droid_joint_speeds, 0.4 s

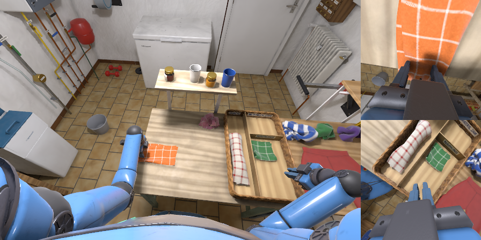R joints 54 -1 122 26 -112 -92, 359 -444 234, 40 15 -91, 73 -66 21, 12. L joints 9 11 71 0 -82 -99, 490 279 14, 0 0 -100, -100 0 0, 55. Torso joints 801. Base. Head 6 54. Camera 102 7 917, 58 6 -81, 10 -99 0

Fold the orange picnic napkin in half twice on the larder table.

[0.00, 0.00, 0.00, 0.00, 0.00, 0.00, 0.87, -0.03, 0.06, -0.08, 0.00, 0.02, 0.03, 0.41, 0.000, 0.000, 0.000, 0.000, 0.00, 0.00]
